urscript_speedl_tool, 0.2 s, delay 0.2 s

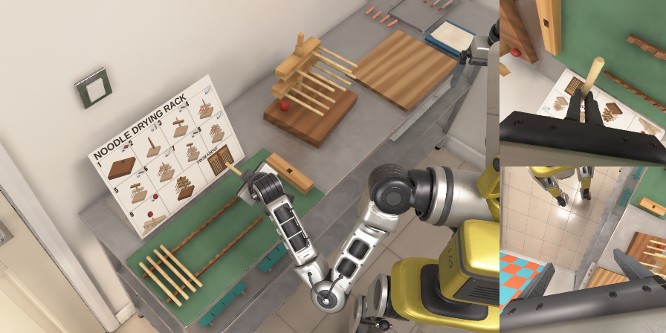R 546 808 829, 0 100 0, -99 0 17, 110. L 0 1124 771, -23 74 63, -62 39 -68, 9. Base. Camera 1253, 0 81 59, 100 0 0

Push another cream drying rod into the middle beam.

speedl(in_tool([0.000, 0.000, 0.000, 0.00, 0.00, 0.00]), a=5) # right
rq_move(0) # right
speedl(in_tool([0.029, -0.241, 0.051, 0.27, -0.05, -0.24]), a=5) # left
rq_move(255) # left
set_base([0.000, 0.000, 0.00])
